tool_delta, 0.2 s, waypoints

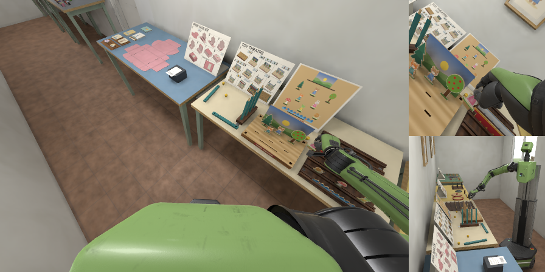R 546 599 297, 23 95 22, 47 -31 83, 0, tips 21 60 115, 21 72 127, 4 65 128, -9 33 67. Base. Camera 1580, 0 86 51, 100 0 0

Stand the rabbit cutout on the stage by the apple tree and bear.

R501500500t500517487i500489498m501490496r500500500 B500500551
